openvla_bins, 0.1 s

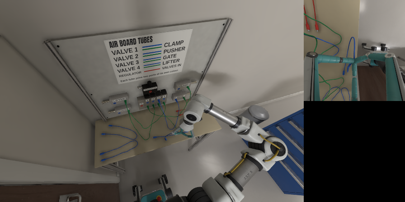R 197 225 752, 0 60 80, -20 79 -58, 0, tips 0 -7 167, 5 2 168, -4 3 167. Base. Head -16 53. Camera 862, 0 -59 -80

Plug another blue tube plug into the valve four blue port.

133 130 134 128 127 127 0 128 128 128 128 128 128 128 128 128 128 128 128 128 128
